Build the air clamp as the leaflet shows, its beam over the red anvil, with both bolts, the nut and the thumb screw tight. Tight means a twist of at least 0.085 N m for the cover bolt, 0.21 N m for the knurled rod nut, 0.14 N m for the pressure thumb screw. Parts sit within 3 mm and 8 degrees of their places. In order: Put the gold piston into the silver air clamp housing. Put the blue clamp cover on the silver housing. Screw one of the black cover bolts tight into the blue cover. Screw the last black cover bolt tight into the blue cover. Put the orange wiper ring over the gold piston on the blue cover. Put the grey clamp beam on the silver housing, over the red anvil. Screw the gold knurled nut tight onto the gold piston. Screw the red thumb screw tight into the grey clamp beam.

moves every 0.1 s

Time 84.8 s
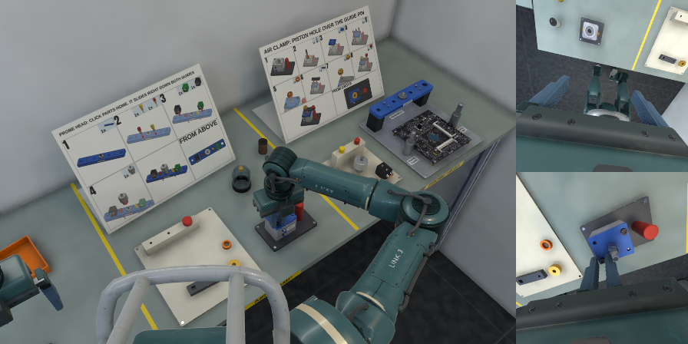C549 R509734410500600500589500545013e574671371 L408666317500600500581500558110e367632258

hold
R500500500500500500500
hold
R500500500500512500500
R500500500500534500500
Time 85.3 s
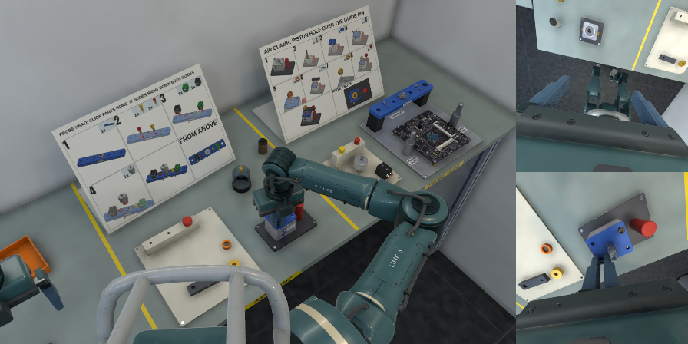C549 R510734410501600500595499532008e573671371 L408666317500600500581500558110e367632258

R499500500500550501500
R499500500500554501500
R499500500500555500500
R499500500500555500500
R499500500500554501500
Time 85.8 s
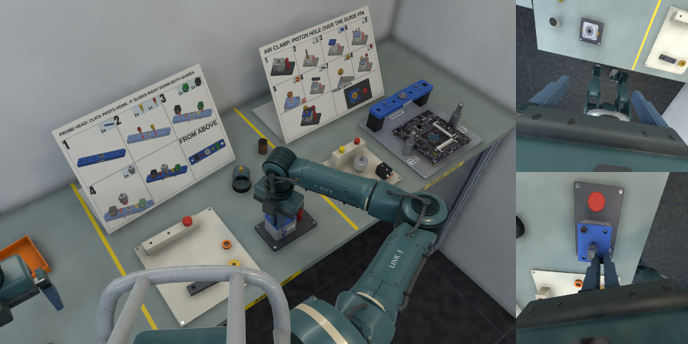C549 R510734410500600500576500436008e573672371 L408666317500600500581500558110e367632258

R499500500500555501500e501497500
R499500500500555500500
R499500500501555500500
R499500500501555500500
R499500500500554500500
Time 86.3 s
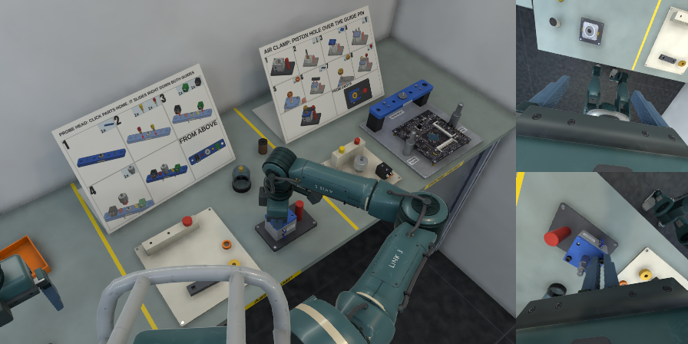C549 R510734410501600500483500401008e573671371 L408666317500600500581500558110e367632258

R499500500500554501500
R499500500500555501500
R499500500500555500500
R499500500500555500500e500496501
R499500500500555500500
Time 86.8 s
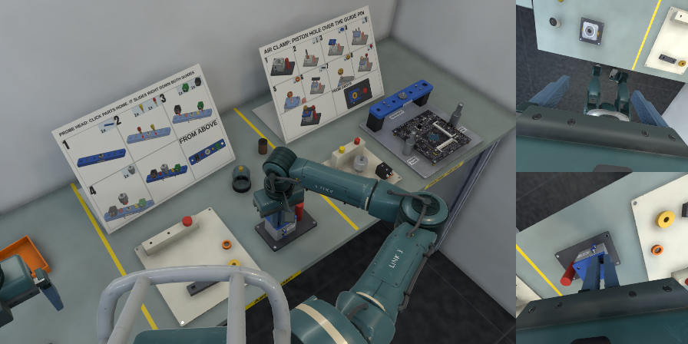C549 R510734410500600500406500465008e573671371 L408666317500600500581500558110e367632258

R499500500500555500500
R499500500501555500500
R500500500501555500500
R500500500500554500500
R500500500500554500500
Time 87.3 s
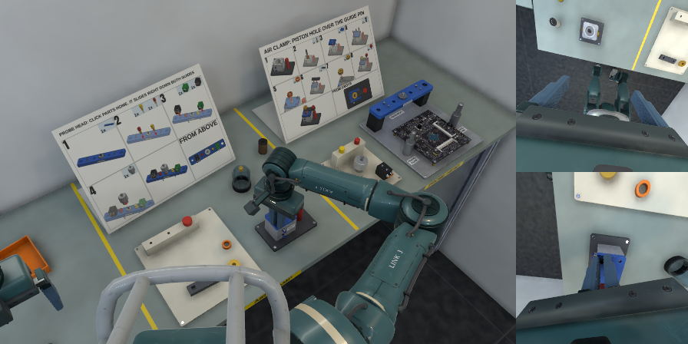C549 R510734410500600500422500563008e573672371 L408666317500600500581500558110e367632258

R499500500500555500500
R499500500500555501500
R500500500500555501500
R500500500500555500500e501497500
R500500500500542500500
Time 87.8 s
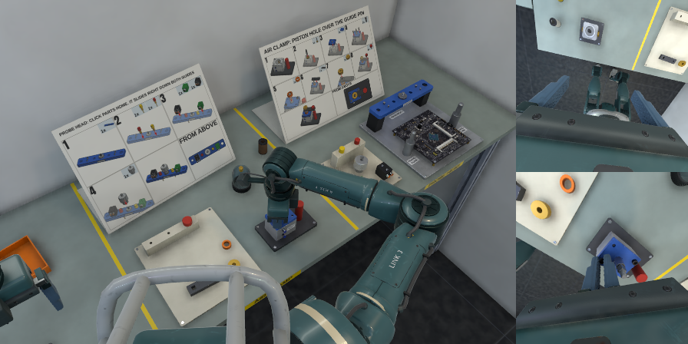C549 R510734410500600500512500599008e573672371 L408666317500600500581500558110e367632258

R500500500500520500500
hold
R500500500500501500500
hold
hold
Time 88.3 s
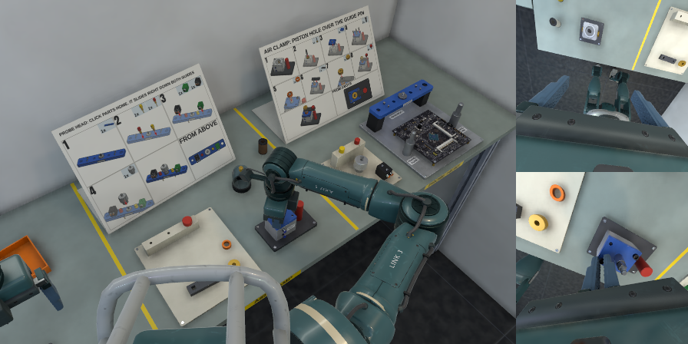C549 R510734410500600500523500597008e573671371 L408666317500600500581500558110e367632258

R500500500500500500514
R500500500500500500505
hold
hold
R500499500500487500500
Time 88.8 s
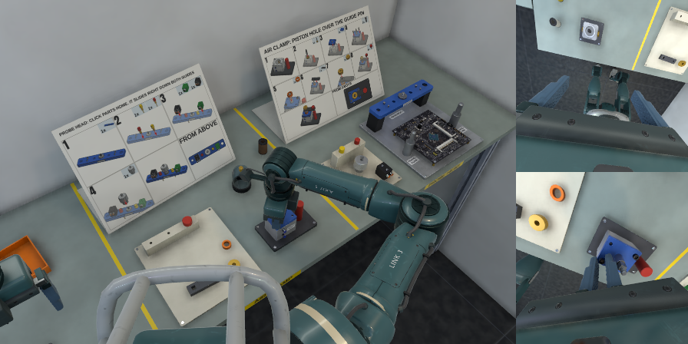C549 R510734410500600500520500598013e573671371 L408666317500600500581500558110e367632258

R500497500500465500500
R500497500500450500500
R500498500500446500500
R500500500500445500500
R500500500500445500500
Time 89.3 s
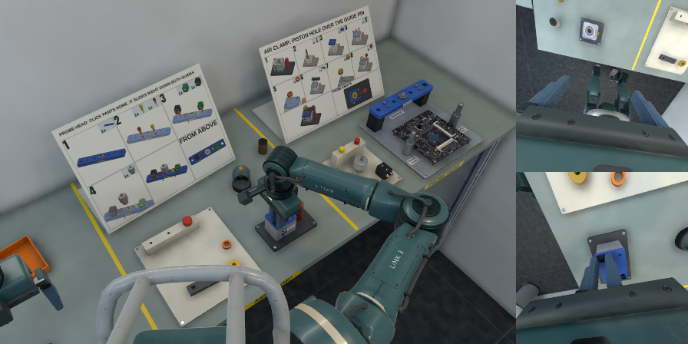C549 R510733410500600500432500574013e574672370 L408666317500600500581500558110e367632258

R500500500500446500500
R500500500500445500500e498497502
R500500500500445500500
R500500500500445500500
R500501500500446500500
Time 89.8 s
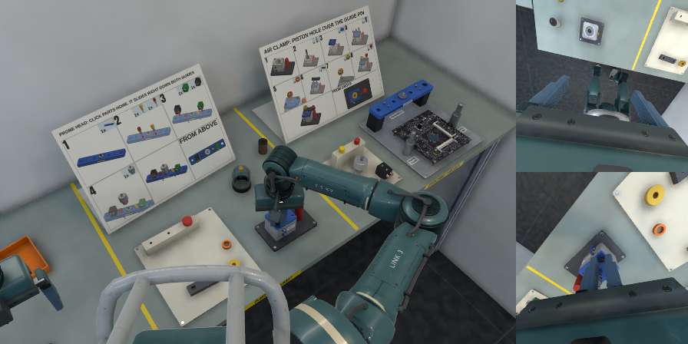C549 R510733410500600500402500479013e573671371 L408666317500600500581500558110e367632258

R500500500500446500500
R500499500500445500500
R500500500500445500500
R500500500500445500500
R500500500500445500500e501497500
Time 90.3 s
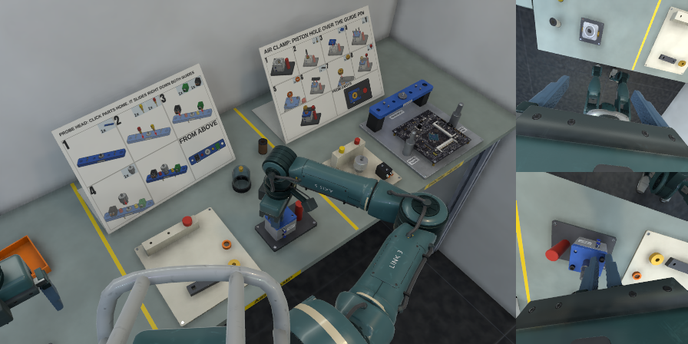C549 R510733410500600500468500405013e573672371 L408666317500600500581500558110e367632258

R500500500500445500500
R500500500500445500500
R500500500500445500500
R500500500500445500500
R500500500500445500500
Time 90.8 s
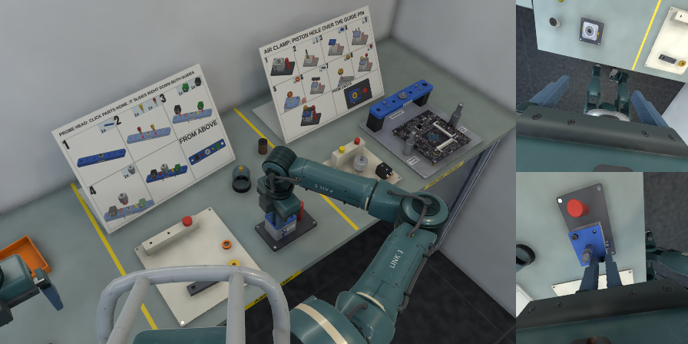C549 R509733410500600500566500425013e573671371 L408666317500600500581500558110e367632258

R500500500500445500500
R500500500500446500500e501497500
R500500500500446500500
R500500500500445500500
R500500500500445500500
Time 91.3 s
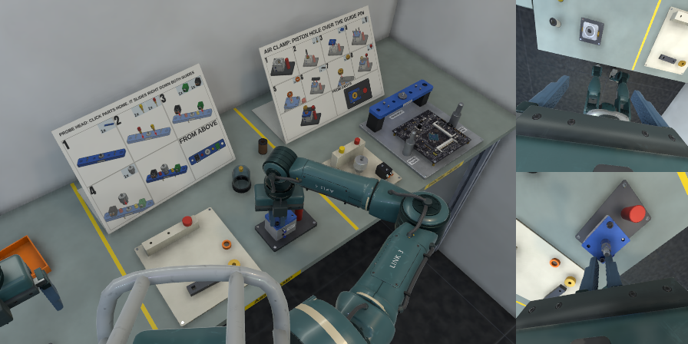C549 R510733410500600500598500519013e574671370 L408666317500600500581500558110e367632258

R500501500500457500500
R500503500500480499500
R500503500500495499500
R500502500
hold
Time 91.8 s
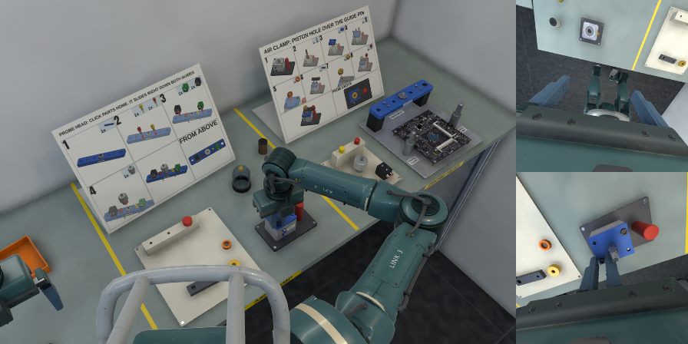C549 R510734410500600500589499546013e573671371 L408666317500600500581500558110e367632258

hold
hold
R500500500500500500487
hold
hold
hold
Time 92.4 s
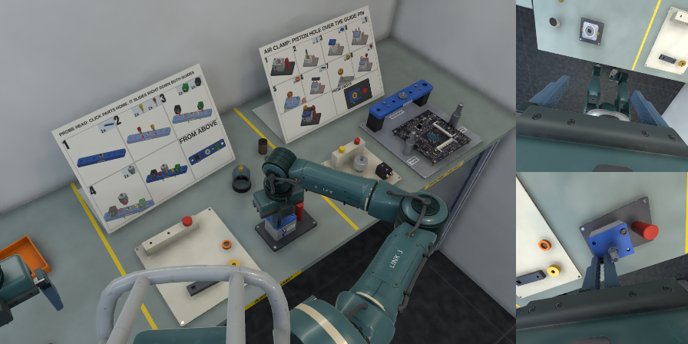C549 R510734410501600500589499546008e573671371 L408666317500600500581500558110e367632258

R499500500500513501500
R499500500500535501500
R500500500500549500500
R500500500500554500500e500496501
R499500500500555500500
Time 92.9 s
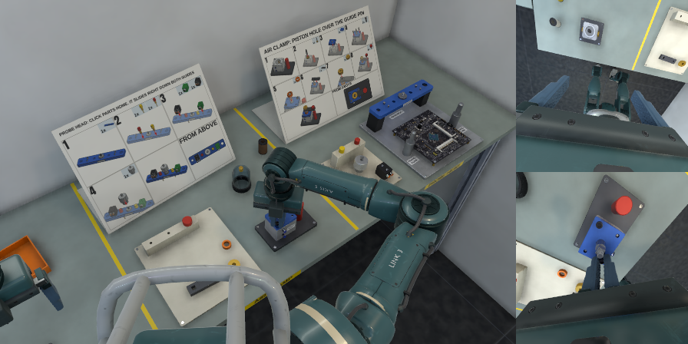C549 R510734410500600500596500472008e573671371 L408666317500600500581500558110e367632258

R499500500500555500500
R499500500500554501500
R500500500500555501500
R500500500500555500500
R500500500500555500500
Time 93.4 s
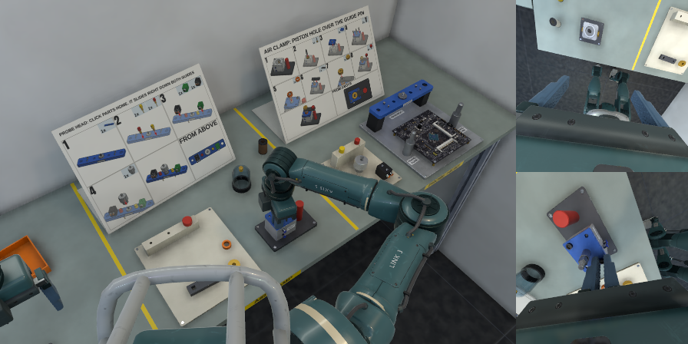C549 R510734410500600500524500403008e573671371 L408666317500600500581500558110e367632258

R499500500501554500500
R499500500501554500500
R499500500500555500500
R500500500500555500500e501497500
R500500500500555500500
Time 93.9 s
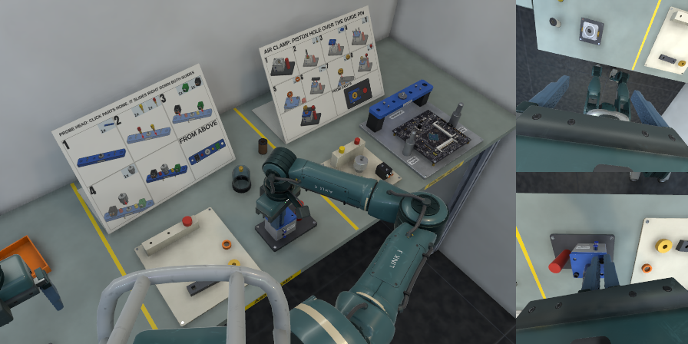C549 R510734410500600500429500430008e573671371 L408666317500600500581500558110e367632258

R500500500500555500500
R499500500500555500500
R499500500500555500500
R499500500501555500500
R500500500501554500500
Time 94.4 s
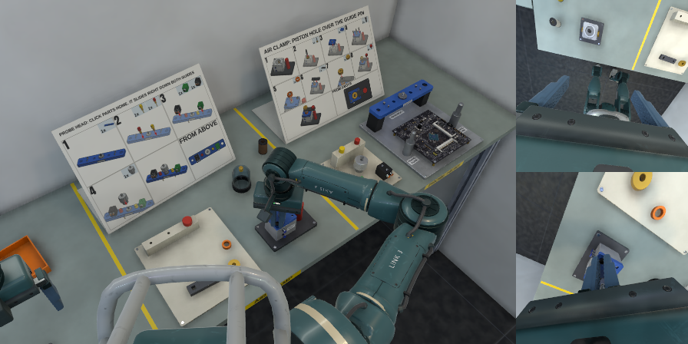C549 R510734410500600500404500526008e573672371 L408666317500600500581500558110e367632258

R500500500500555500500e501497500
R500500500500555501500
R499500500500554501500
R499500500500554500500
R499500500500555500500
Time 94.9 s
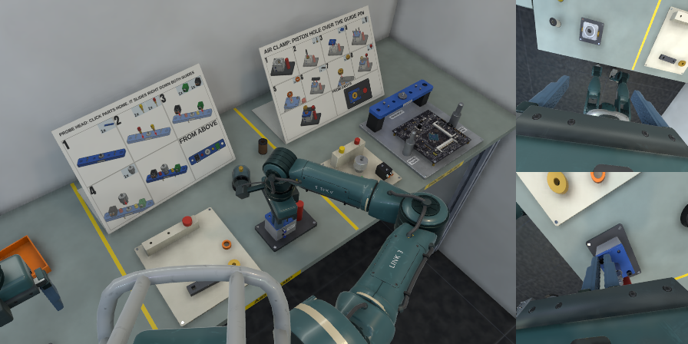C549 R510734410500600500473500596008e573672371 L408666317500600500581500558110e367632258

R500500500500555500500
R500500500500542500500
R500500500500520500500
hold
R499500500500501500500
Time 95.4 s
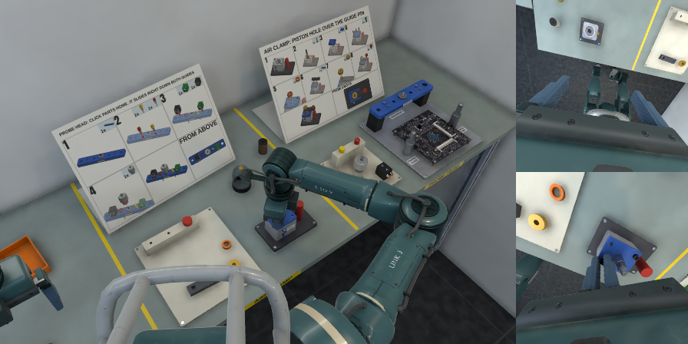C549 R510734410500600500522500597008e573672371 L408666317500600500581500558110e367632258

hold
hold
R500500500500499500514
R500500500500499501505
R500500500
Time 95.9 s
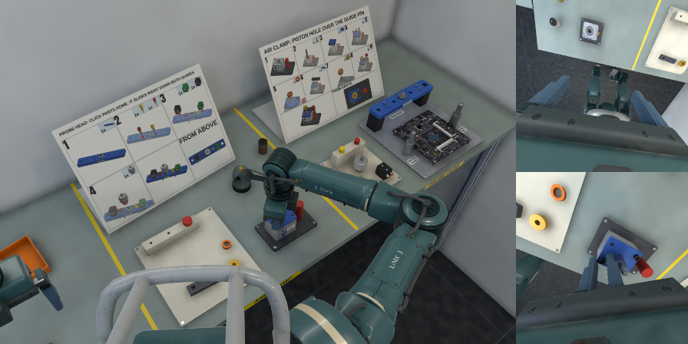C549 R509734410500600500522500598013e573672370 L408666317500600500581500558110e367632258

hold
R500499500500488500500
R500496500500466499500
R500496500500451499500e500496501
R500498500500446500500
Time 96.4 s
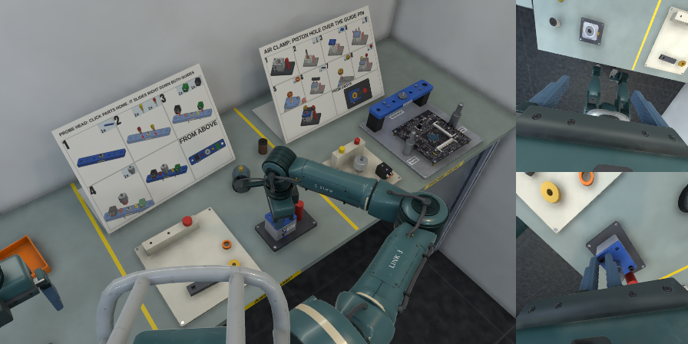C549 R509733410500600500469500595013e573671371 L408666317500600500581500558110e367632258

R500499500500445500500
R500500500500445500500
R500501500500445500500
R500501500500445500500
R500500500500445500500
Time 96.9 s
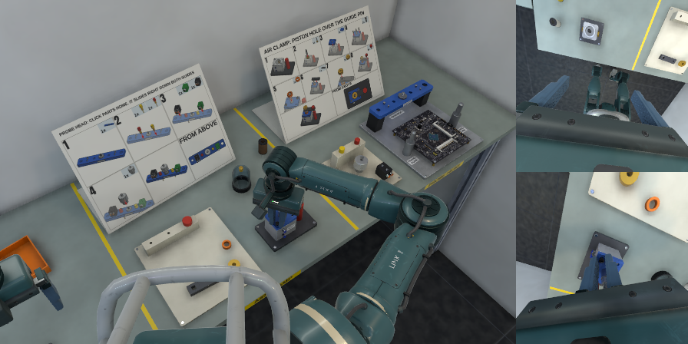C549 R509733410500600500402500520013e573672371 L408666317500600500581500558110e368632258

R500499500500445500500
R500500500500445500500e501496500
R500500500500445500500
R500500500500446500500
R500500500500446500500
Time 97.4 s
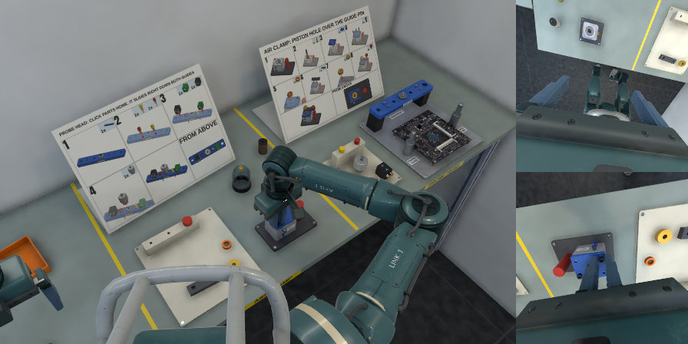C549 R509733410500600500433500426013e573671371 L408666317500600500581500558110e367632258

R500500500500445500500
R500500500500445500500
R500500500500445500500
R500500500500445500500
R500500500500445500500
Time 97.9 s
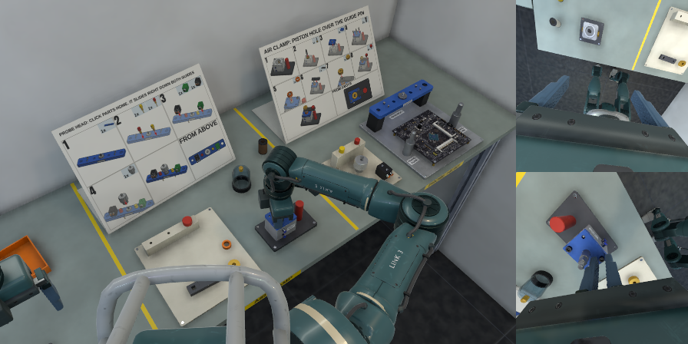C549 R509733410500600500530500405013e573672371 L408666317500600500581500558110e367632258

R501500500500446500500e501497500
R501500500500445500500
R500500500500445500500
R499500500500445500500
R500500500500445500500
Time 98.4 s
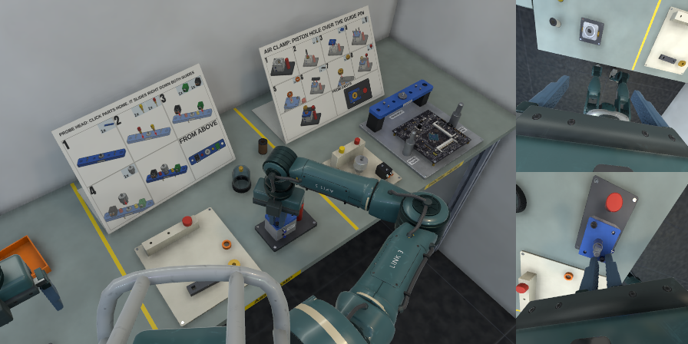C549 R509733410500600500597500478013e574671370 L408666317500600500581500558110e367632258

R500500500500446500500
R500500500500445500500
R500501500500457499500e500496501
R500504500500480499500
R499504500500495500500
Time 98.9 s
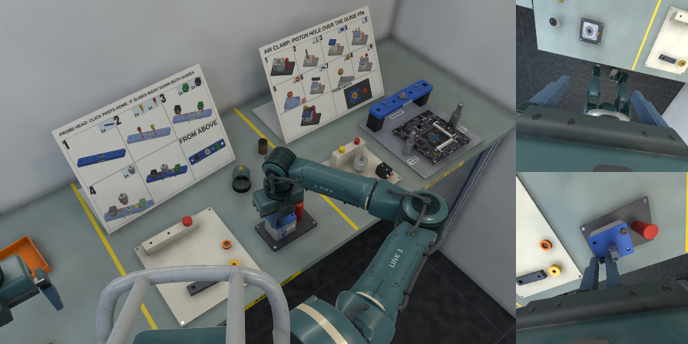C549 R509734410500600500589500546013e573671371 L408666317500600500581500558110e367632258

hold
hold
hold
R501500500500500500487
hold
R500500500
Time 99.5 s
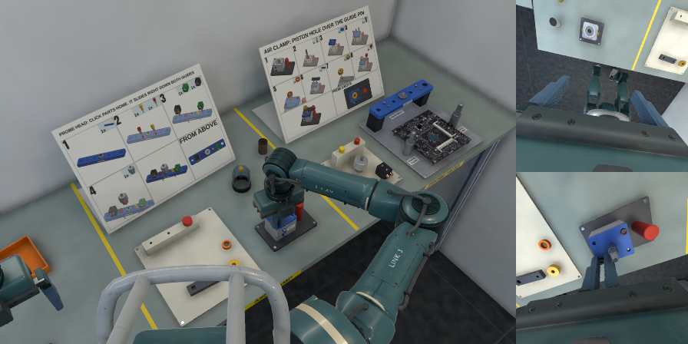C549 R510734410500600500589500546009e573671371 L408666317500600500581500558110e367632258

hold
R499500500500513500500
R499500500500535500500
R499500500500550500500
R500500500500554500500
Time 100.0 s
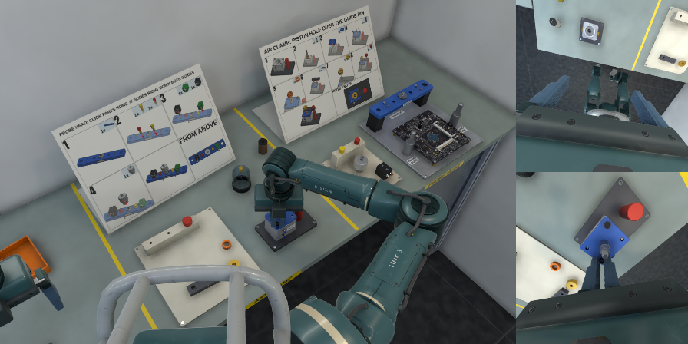C549 R510734410500600500600500492009e573671371 L408666317500600500581500558110e367632258

R500500500500554500500
R500500500500555500500
R500500500501555500500
R500500500501555500500
R500500500500555501500
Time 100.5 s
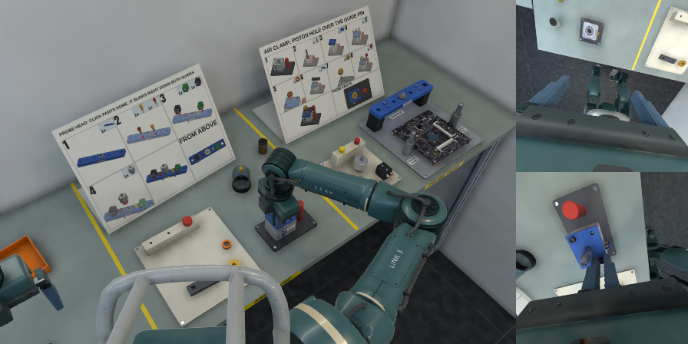C549 R510734410500600500544500410009e573672371 L408666317500600500581500558110e367632258

R500500500500555501500e501497500
R500500500500555500500
R500500500500555500500
R500500500500555500500
R500500500500555500500
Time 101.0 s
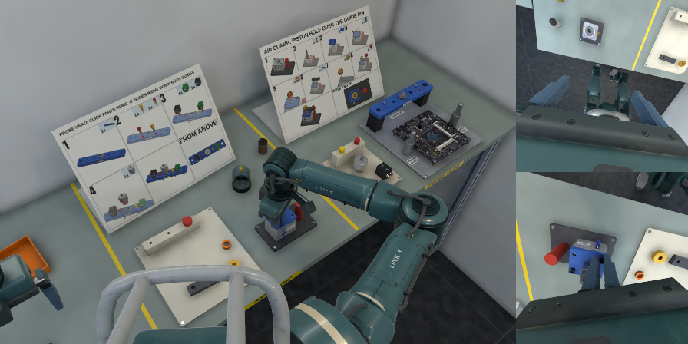C549 R510734410500600500444500417009e573672371 L408666317500600500581500558110e367632258

R500500500500554500500
R500500500500554500500
R500500500500555500500
R500500500500555500500e501497500
R500500500500555500500
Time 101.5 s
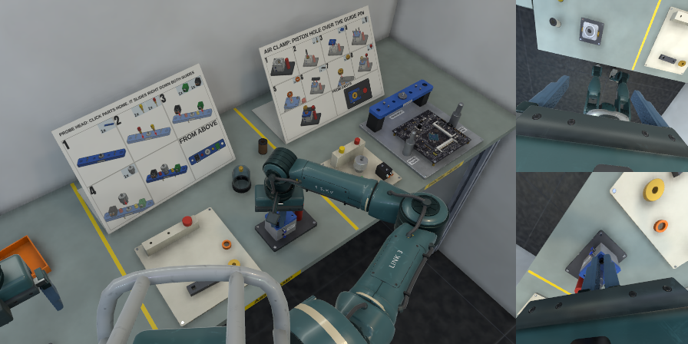C549 R510734410500600500400500505009e574672371 L408666317500600500581500558110e367632258

R500500499500555500500
R499500499500555500500
R499500500500555500500
R499500500500555500500
R499500500500554500500
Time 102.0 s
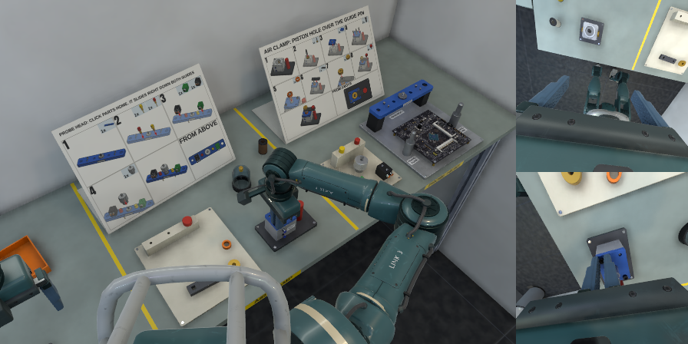C549 R510734410500600500455500589009e573672371 L408666317500600500581500558110e367632258

R499500500500554500500e501497500
R499500500500555501500
R499500500500543501500
R499500500500520500500
R499500500500505500500
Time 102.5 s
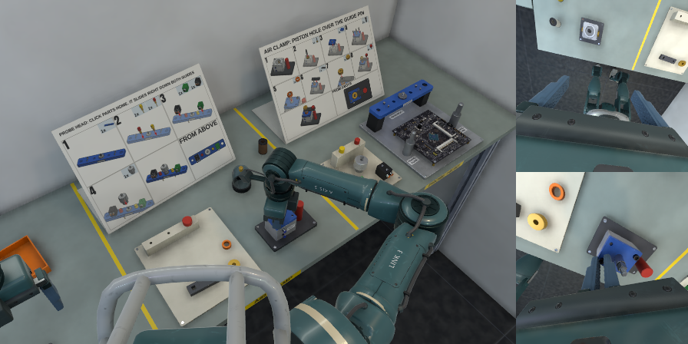C549 R510734410501600500522500597009e573672371 L408666317500600500581500558110e367632258

hold
hold
R499500500500499501514
R499500500500499501504
hold
hold
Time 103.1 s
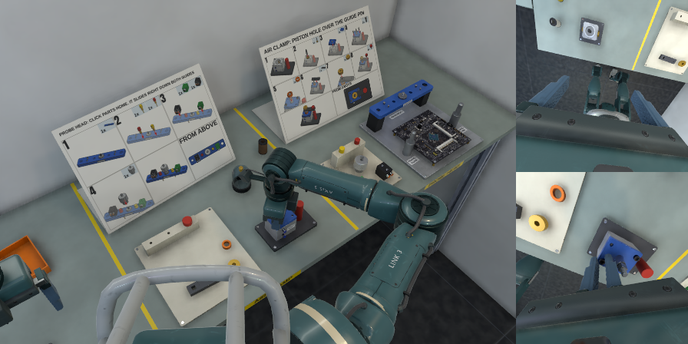C549 R509734410500600500522500597013e573672371 L408666317500600500581500558110e367632258

R501498500500488500500
R501496500500466500500
R500496500500450500500
R500498500500445500500
R500499500500445499500
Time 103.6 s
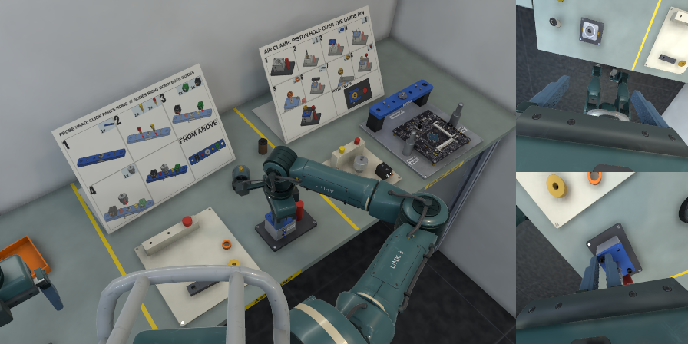C549 R510733410500600500458500591013e574672370 L408666317500600500581500558110e367632258

R500500500500446499500
R500500500500446500500e501497500
R500500500500445500500
R500500500500445500500
R500501500500445500500
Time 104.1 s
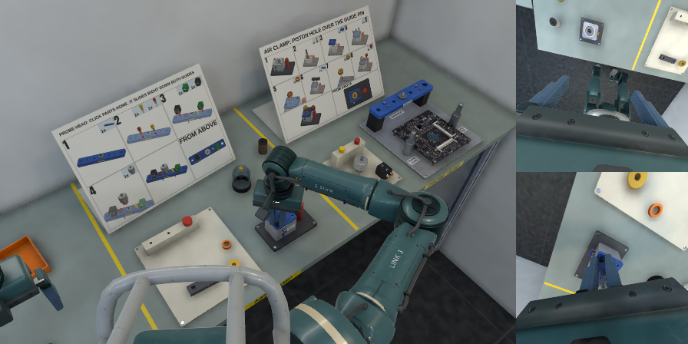C549 R509733410500600500401500510013e573671371 L408666317500600500581500558110e367632258

R500500500500445500500
R500499500500445500500
R500500500500445500500
R500500500500445500500
R500500500500445500500e501497500
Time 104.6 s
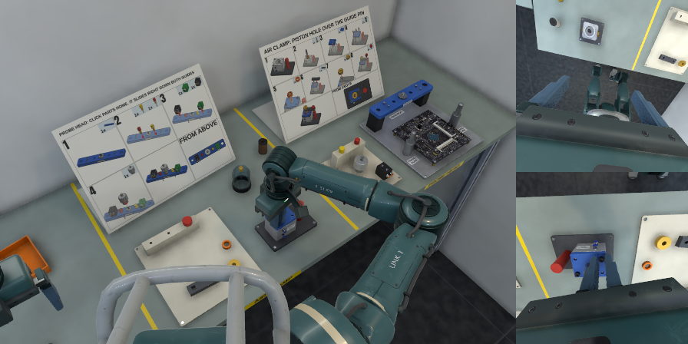C549 R509733410500600500441500419013e574672370 L408666317500600500581500558110e367632258

R500500500500445500500
R500500500500446500500
R500500500500445500500
R500500500500445500500
R500500500500445500500
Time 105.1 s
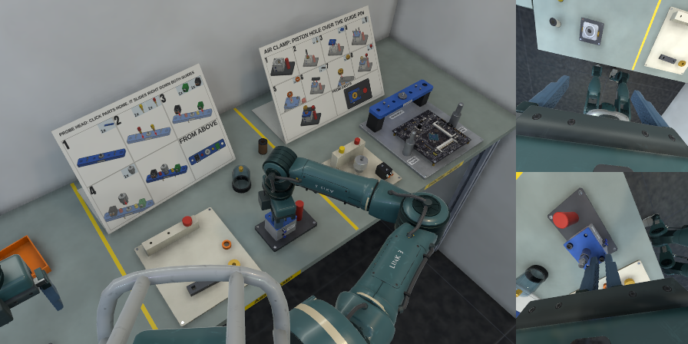C549 R509733410500600500540500408013e574671370 L408666317500600500581500558110e367632258

R500500500500445500500
R500500500500445499500e500496501
R500500500500445499500
R499500500500446500500
R500501500499445500500
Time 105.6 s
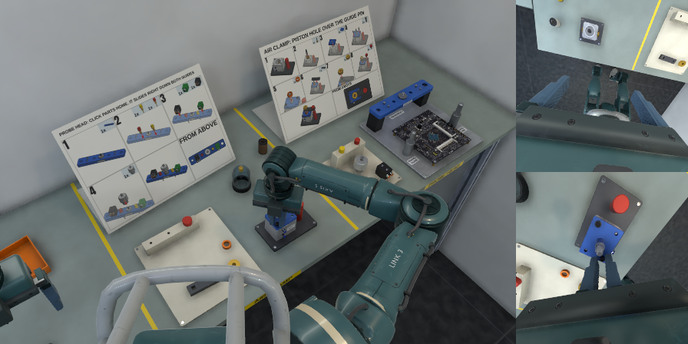C549 R509733410500600500599500488013e574671371 L408666317500600500581500558110e367632258

R501500501500445500500
R500501500500458500500
R500504500500480500500
R500505500500495500500
hold
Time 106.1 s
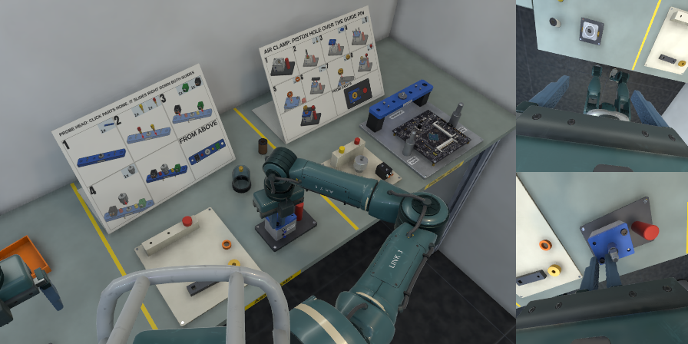C549 R510734410500600500589500546013e574671370 L408666317500600500581500558110e367632258

hold
hold
R500500500500500500487
hold
hold
hold
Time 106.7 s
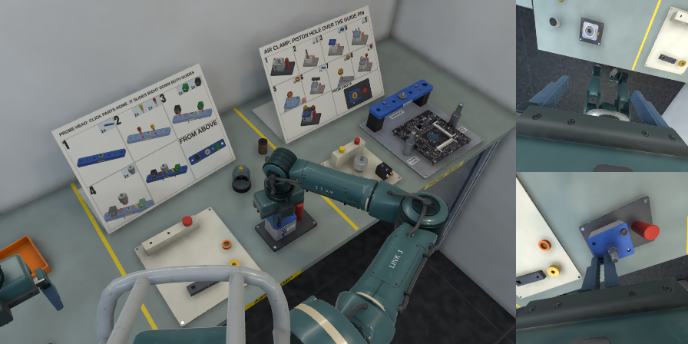C549 R510734410500600500589500546009e574671370 L408666317500600500581500558110e367632258

R499500500500513500500
R499500500500536500500
R500500500500551500500
R500500500500556500500
R500500500500557500500e501497500
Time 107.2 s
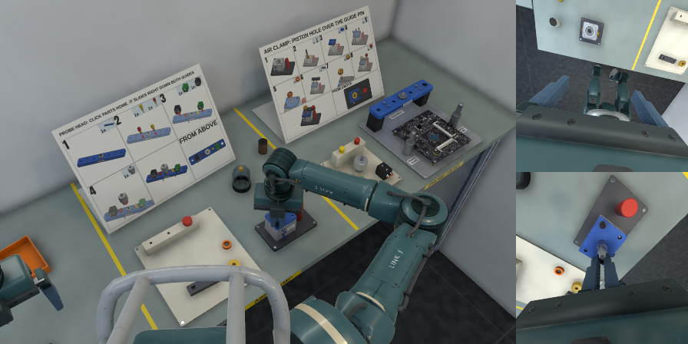C549 R510734410500600500598500480009e573672371 L408666317500600500581500558110e367632258

R499500500500557500500
R499500500500557500500
R500500500500556500500
R500500500500557500500
R500500500500557500500
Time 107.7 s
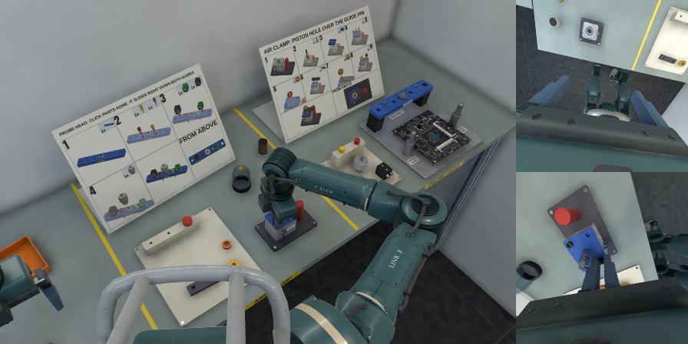C549 R510734410500600500529500404009e573672371 L408666317500600500581500558110e367632258

R500500500501557500500
R500500500501557500500e501497500
R500500500500556500500
R500500500500557500500
R500500500500557500500
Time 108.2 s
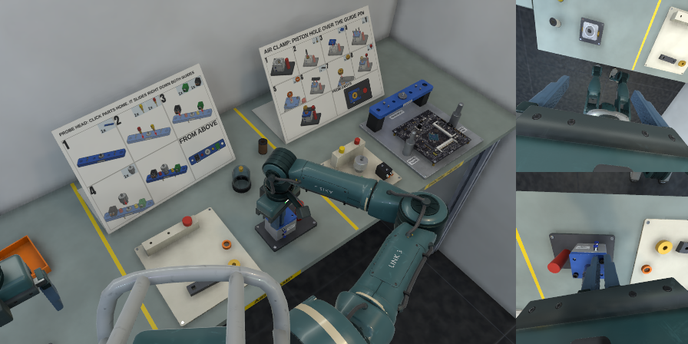C549 R510735410500600500429500429009e573671371 L408666317500600500581500558110e367632258

R500500500500557500500
R500500500500556500500
R499500500500556500500
R499500500500557500500
R500500500500557500500e501497500
